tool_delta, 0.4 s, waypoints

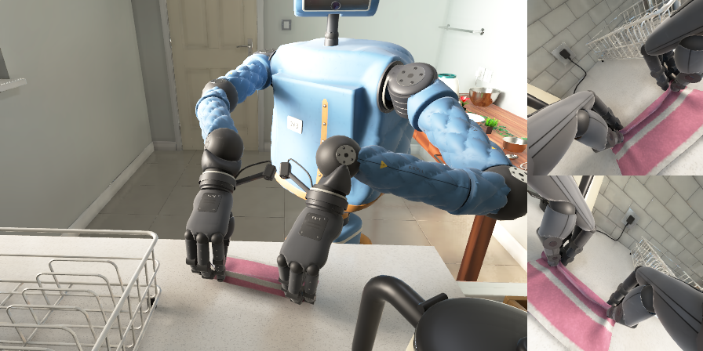R -81 410 480, -1 99 -16, -21 -16 -97, 0, tips 16 38 124, 24 52 125, 6 50 125, -13 48 121. L 47 410 435, -4 100 2, 45 0 89, 0, tips 16 -38 124, 24 -51 125, 6 -51 124, -13 -48 121. Camera 1346, 0 43 90, 100 1 0

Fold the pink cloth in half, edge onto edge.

R499505499497500500544t500476500i502526500m500528501r497528501 L500496498500500500542t501524500i502473500m500475501r497470500
